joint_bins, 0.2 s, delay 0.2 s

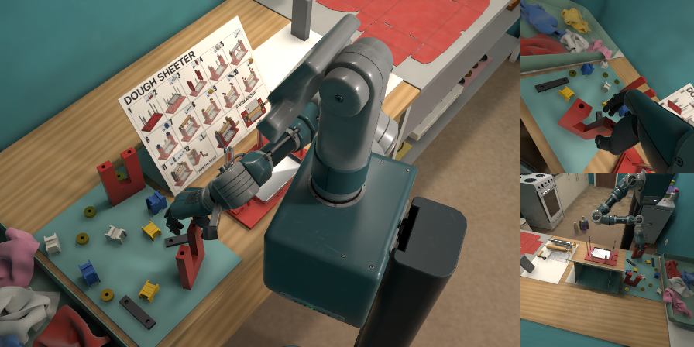R joints 27 48 -67 138 9 -85 68, 365 -71 147, 0 0 -100, 99 14 0, 46, tips 15 17 124, 23 77 125, 7 77 125, -10 40 66, -21 39 59. Torso joints 840. Base. Camera -39 460 1220, 25 -55 -80, -91 -41 0

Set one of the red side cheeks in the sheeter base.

128 128 128 128 128 128 128 85 128 130 128 128 125 128 128 126 128 128 128 128 128 128 128 128 128 128 128
